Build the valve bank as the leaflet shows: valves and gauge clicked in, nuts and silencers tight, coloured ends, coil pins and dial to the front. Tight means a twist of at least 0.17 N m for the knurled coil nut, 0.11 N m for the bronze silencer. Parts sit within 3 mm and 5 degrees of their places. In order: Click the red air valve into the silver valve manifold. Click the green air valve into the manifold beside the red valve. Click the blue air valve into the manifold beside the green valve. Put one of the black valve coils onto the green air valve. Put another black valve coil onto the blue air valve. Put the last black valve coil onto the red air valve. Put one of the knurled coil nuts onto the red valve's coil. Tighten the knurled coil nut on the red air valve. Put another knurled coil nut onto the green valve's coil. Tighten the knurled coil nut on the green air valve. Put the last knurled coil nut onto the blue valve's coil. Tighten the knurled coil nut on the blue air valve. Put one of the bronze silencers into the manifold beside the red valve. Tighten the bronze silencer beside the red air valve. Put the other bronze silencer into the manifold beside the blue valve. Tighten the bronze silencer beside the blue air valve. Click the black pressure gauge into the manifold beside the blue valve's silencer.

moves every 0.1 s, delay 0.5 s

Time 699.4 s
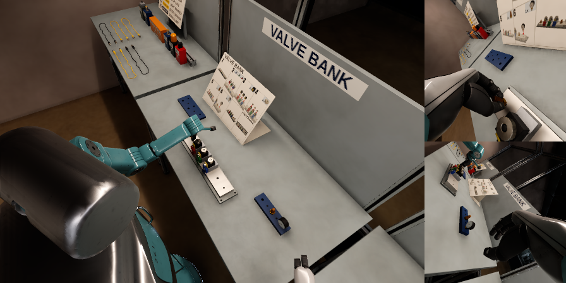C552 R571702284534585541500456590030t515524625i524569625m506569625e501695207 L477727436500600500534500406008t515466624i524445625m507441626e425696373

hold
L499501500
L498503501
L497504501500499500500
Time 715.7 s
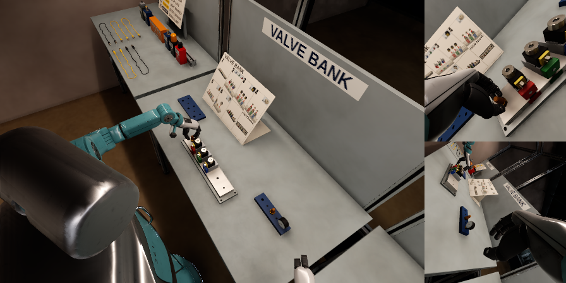C552 R571702284534585541500456590030t515524625i524569625m506569625e501695207 L476730437499600500419499441021t514472625i524436625m507436625e394684388

L502501500500449501500m500506499
L502501499500475501500t503491498i499503499m500501499
L502500499500515501500t504483495i499506498m499503497
L502500499500542501500t505477493i498508497m499507496e458495513
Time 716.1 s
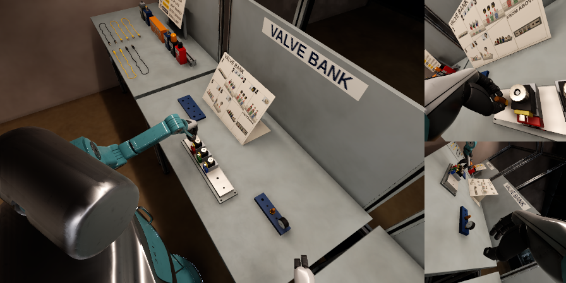C552 R571702284534585541500456590030t515524625i524569625m506569625e501695207 L476729437501600500473500404010t514467625i524441626m507442626e403693379

L502500500500551501500t504478492i498509497m499508496
L502500500499553500500
L502500500499553500500i498510496
L502500499499553500500t502480493
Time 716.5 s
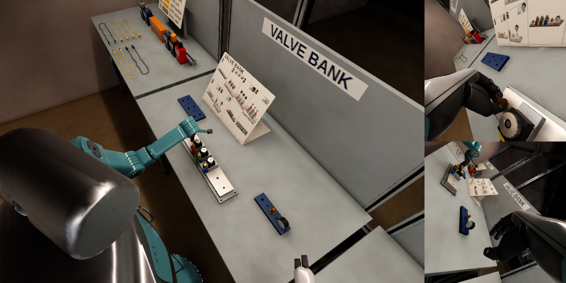C552 R571702284534585541500456590030t515524625i524569625m506569625e501695207 L476730437500600500521500402008t513468625i524443625m507445626e421696373

L501500499499552500500
L501500499499551500500
L500500499499551500500e507477523
L500500499499551500500
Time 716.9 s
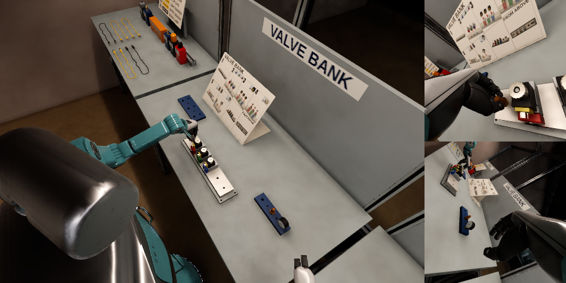C552 R571702284534585541500456590030t515524625i524569625m506569625e501696207 L476730437499600500450500413006t514465625i524443626m506446625e402692380

L500500499499551499500t502481493
L500500499499538499500t501491497i499504498m500504498
L500500498500518500500t500501500i499500500m500499500
Lt500501500i500499500
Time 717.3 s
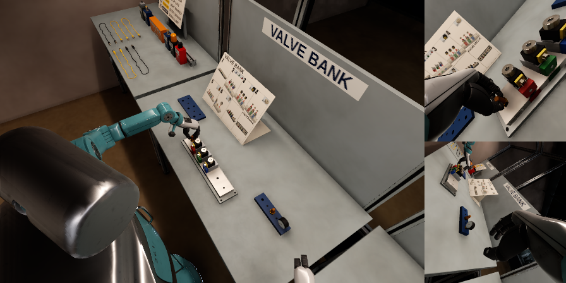C552 R571702284534585541500456590030t515524625i524569625m506569625e501696207 L476730437499600500404499472006t514465625i525443625m506446625e393679392

Lt500501500i500498500m500498500
L500500499500499500500t500502500i500498500m500498500
Lt501503500i500497500m500496500
Lt501506500i500494500m500490500
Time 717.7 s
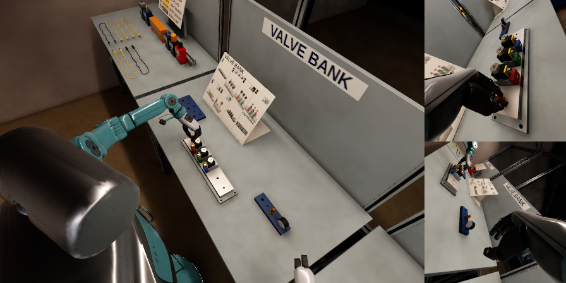C552 R571702284534585541500456590030t515524625i524569625m506569625e501695207 L476730437500600499405500532006t513466625i525443625m506446625e404674398

L500500500500496500500t502504500i500495500m500490500
L499500501500479501500t501502500m500494500
L499500501501460501500m500499500
L500499500501452500500t501499500
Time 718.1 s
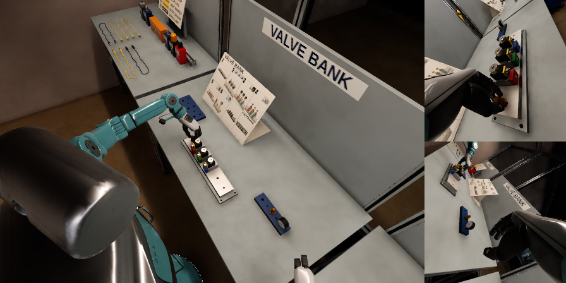C552 R571702284534585541500456590030t515524625i524569625m506569625e501695207 L476730436500600500406500533012t513469625i524440625m506443625e404674399

L500499499500451499500e479512484
L501500499500451499500i499500500
L501500500500450499500t500496500i499503500m501502500
L501499501501448500500t500494500i500506500m501505500
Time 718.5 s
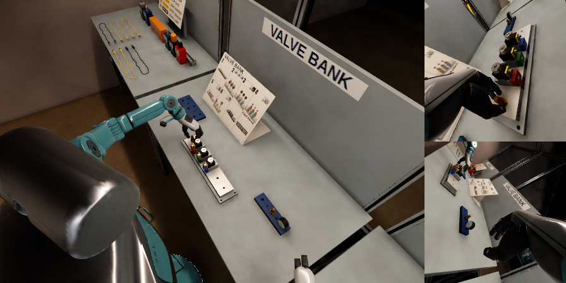C552 R571702284534585541500456590030t515524625i524569625m506569625e501695207 L476730437499600500401499512023t515472625i524435625m506434625e401675398

L500500500501448500500t500494500
L500500500501448500500t500494500i500506500m500505500
L500500500500448501500t500499499i500506500m500505500
L501501500500449501500i500506500m500505500
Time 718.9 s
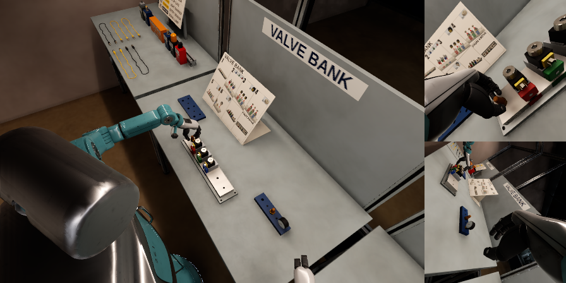C552 R571702284534585541500456590030t515524625i524569625m506569625e501695207 L476730436500600499423499436021t515471625i524435626m506435625e393682389

L502501500500454501500i500501499m500505500
L501501499500486501500m500505500
L500501499500525501500t502494499i499503499m499501499
L500501499499547501500t502488497i498507499m499504497
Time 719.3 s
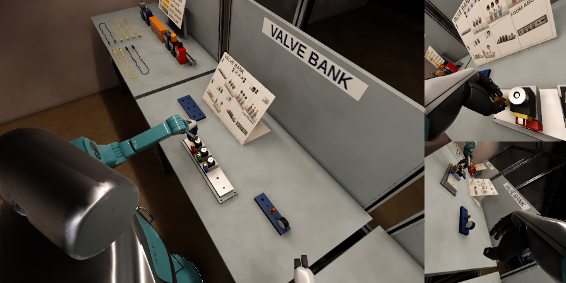C552 R571702284534585541500456590030t515524625i524569625m506569625e501695207 L476729437501600500488500401011t514467625i524442626m507441625e408694379

L500501499499551501500t501482494i498510497m499506496
L500501500499551500500t500480493i498511496m500508496
L500501500499552500500
L500501499499552500500t500482494
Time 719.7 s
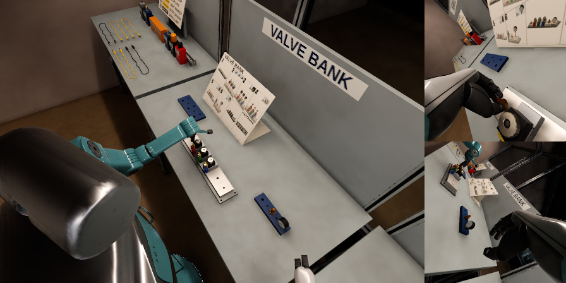C552 R571702284534585541500456590030t515524625i524569625m506569625e501695207 L476729437500600500517500401010t515469624i524443625m507444626e419695376

L500501499499551500500m499509496
L499501499499549499500
L499501500499548499500
L499501501499548500500
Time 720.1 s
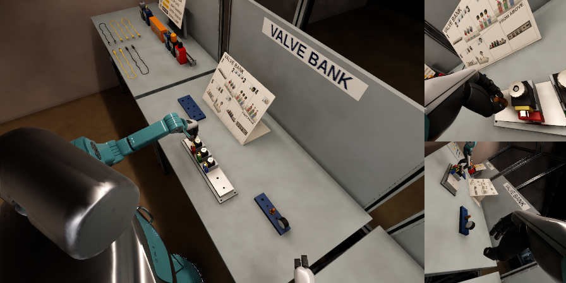C552 R571702284534585541500456590030t515524625i524569625m506569625e501695207 L476729437499600500438500422007t515466624i525446626m507444625e397687385

L499501501500549500500t502484495i497508497m499509496
L500500501500536500500t501493498i499504499m500504498
Lt500501500i501500500m500499500
L499500501499489500500i500499500
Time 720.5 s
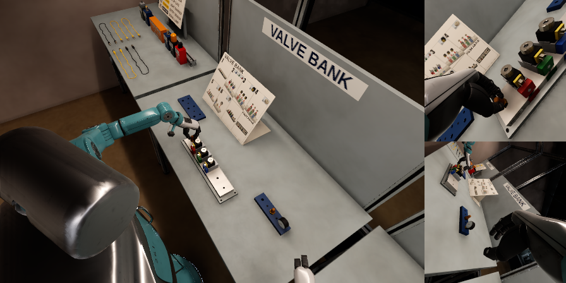C552 R571702284534585541500456590030t515524625i524569625m506569625e501695207 L476729436500600500401500483006t514466624i525446625m507443625e393675395

L499501501500466501500t499502500i500499499m500498500
L500501500500454501500t499502500i499498500m500497500e468506487
L501500500500452499500t500504500i500497500m500496500e480521477
L500500500500451499500t501504500i500491500m500493500e493531471
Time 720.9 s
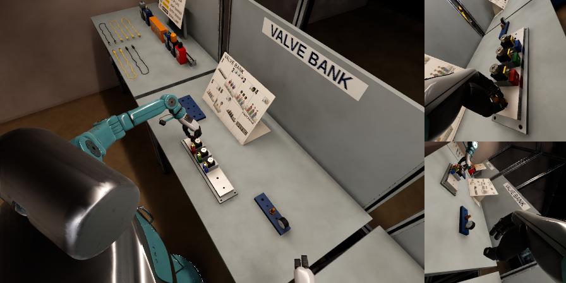C552 R571702284534585541500456590030t515524625i524569625m506569625e501695207 L476729436500600500405500531007t514467624i525445626m506443625e402673399

L499500500500449500500t501500500i499493500m500498500
L500500500500448500500t501494500i499506500m500506500
L501500501500448500500i499506500m500506500
L501500501500448501500t501494500i499507499m500506499
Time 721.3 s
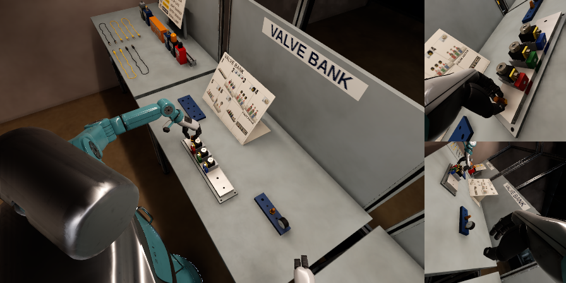C552 R571702284534585541500456590030t515524625i524569625m506569625e501695207 L476730436499600500403499474013t514469624i525442626m507440626e393677394

L501500500500448501500t501500500i499503499m500506500
L501501499501448501500
L501501499500449501500i500501500m500505500
L502500498500475501500t502492498i499502499m500501498
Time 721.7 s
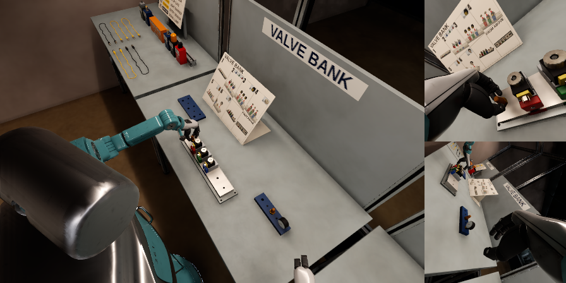C552 R571702284534585541500456590030t515524625i524569625m506569625e501695207 L476730437500600499439500421013t515468624i525440626m507440626e395687385

L502500498500515501500t502484496i499505498m499503497
L501501499500543501500t502479493i498509497m499507495
L501500500500551501500t502480493m499509495
L501500500499552501500i498510496
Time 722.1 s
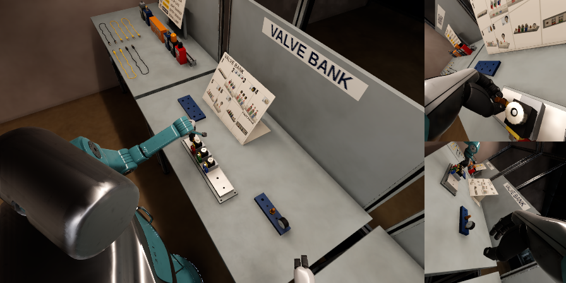C552 R571702284534585541500456590030t515524625i524569625m506569625e501695207 L476729437501600500511500401009t514469625i524443626m507445626e413696376

L501500500499552500500
L500500499499552500500
L500500499499551500500
L500500499499551500500
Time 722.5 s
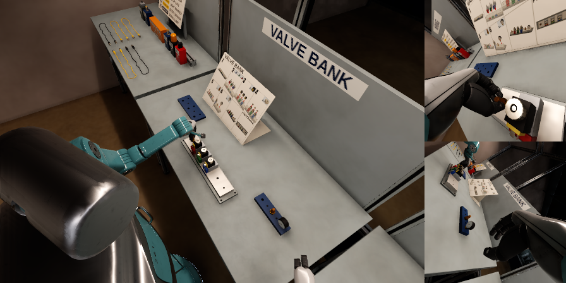C552 R571702284534585541500456590030t515524625i524569625m506569625e501695207 L476730437500600501486501401007t515466624i524443626m506444625e412696375

L500500500499551500500
L500500500499551500500
L500500500499551500500t501483494i498509497
L500500500499538499500t500492498i499504499m500505498
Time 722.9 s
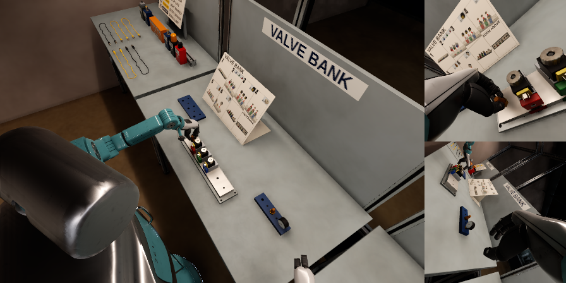C552 R571702284534585541500456590030t515524625i524569625m506569625e501695207 L476730437499600500416499446006t515466624i524444625m506444625e393683388

L500500500499518499500t500501500i499500500m500499500
L500500500500504500500i500499500
Lt500502500i500498500m500498500
L500500500t500502500m500498500
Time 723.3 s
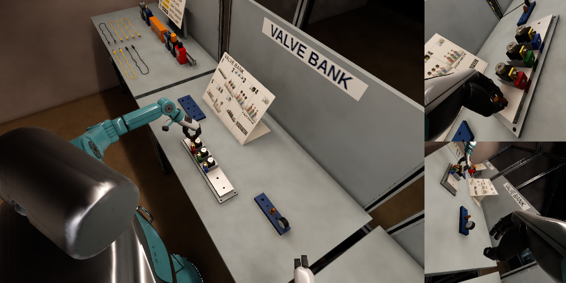C552 R571702284534585541500456590030t515524625i524569625m506569625e501695207 L476730437499600501400499508006t515466624i524444625m506444625e396675396

Lt500503500i500497500m500496500
Lt500505500i500493500m500492500
L500500500500498500500t501503500i500494500m500494500
L500500500500481500500t501501500
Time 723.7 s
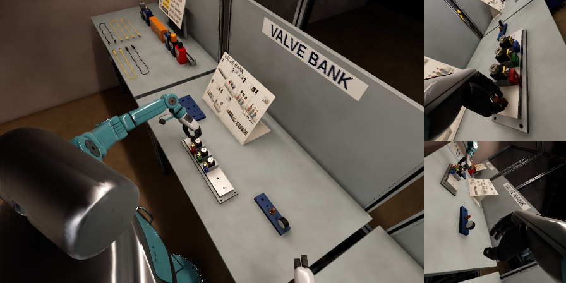C552 R571702284534585541500456590030t515524625i524569625m506569625e501695207 L476730437500600500405500532010t514468625i524442626m506443625e404674399

L499500500500462501500e469507488
L499500499500452500500
L500499500500451500500
L501499500500451499500e491518481
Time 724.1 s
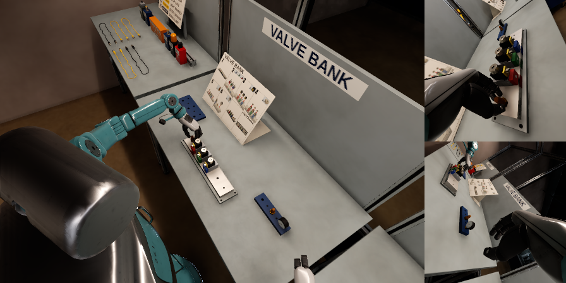C552 R571702284534585541500456590030t515524625i524569625m506569625e501695207 L476730437500600500405500532019t514471625i524438626m506437625e404674399

L501500500501450499500t500497500i499503500m500502500
L500501500501449500500t500494500i499506500m500505500
L500500500500448500500t500494500i500506500m500505500
L500500500500448500500t500495500i500506500m500505500
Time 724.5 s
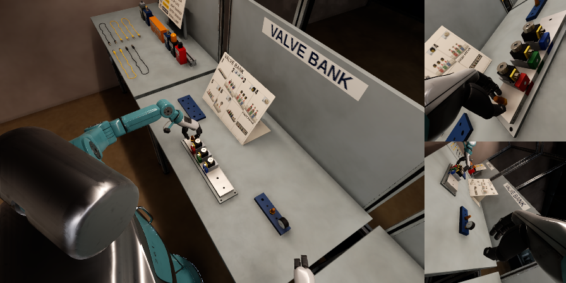C552 R571702284534585541500456590030t515524625i524569625m506569625e501695207 L476730436499600500405499470021t515471625i524435626m506435625e392677394

L501500500500448501500t500500499i500506500m500505500
L501501500500449501500i500507500m500505500
L501501499500452501500t501500499i500501499m500505499
L501501499500483502500t501499500m500506500
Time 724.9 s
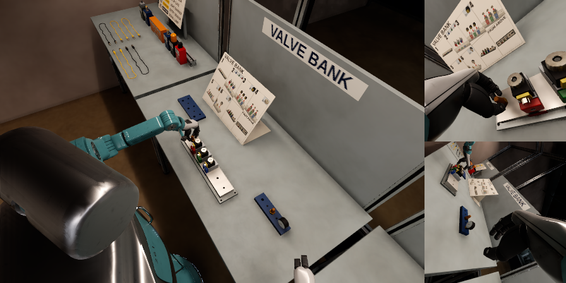C552 R571702284534585541500456590030t515524625i524569625m506569625e501695207 L476730437500600500442500418015t515468625i524439626m506438626e395686386

L501501499500522502500t501497500i499504499m500501500
L500501499499545501500t501490497i499508498m500504497e454492514
L500501499499551500500t501484495i498511497m500506496
L500501499499552500500t501481494i497512496m499507496
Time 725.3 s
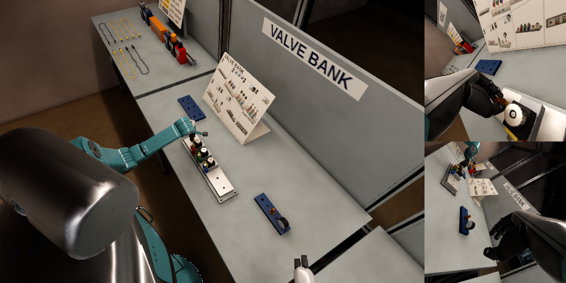C552 R571702284534585541500456590030t515524625i524569625m506569625e501695207 L476729437501600500522500402009t514469624i524445626m506444626e419695375

L500501499499551500500m499508496
L500501499499551500500
L499501499499551500500i497512495
L499501499499550500500
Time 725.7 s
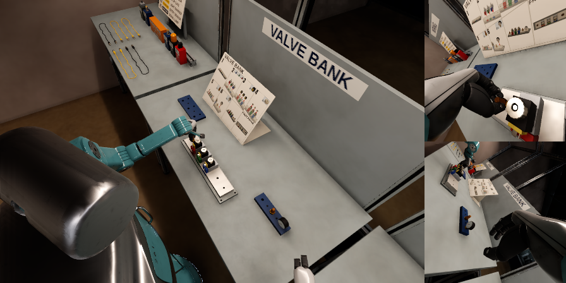C552 R571702284534585541500456590030t515524625i524569625m506569625e501695207 L476729437499600500473500404007t515467624i525445626m506445625e405692380

L499501500499548500500
L499501500499548500500
L499501500499549500500t502484494i497510496
L499500500499538500500t501492498i498505498m500504498
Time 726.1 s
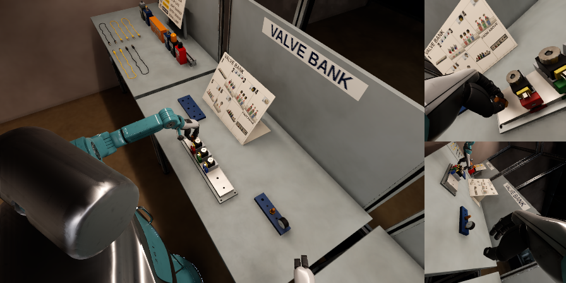C552 R571702284534585541500456590030t515524625i524569625m506569625e501695207 L476729437499600500419500441006t514466624i524446626m506445625e394684388

Lt500501500i499500500m500499500
L499501501500491500500i500499500
L499501501500467500500t500502500i500499500m500498500
L499501500500455500500t500502500i500499500m500498500e468506488
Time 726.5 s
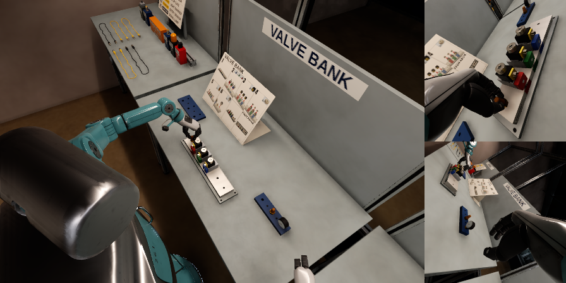C552 R571702284534585541500456590030t515524625i524569625m506569625e501695207 L476730436500600500402499517006t514466624i525446626m506445625e399673398

L500500500500452500500t500504500i500497500m500497500e479521477
L501500500500450500500t500505500i501490498m500492499e493531471
L500500501500449500500t501503500i500489498m500492499
L500500501501448500500t501494500i498502499m501504500
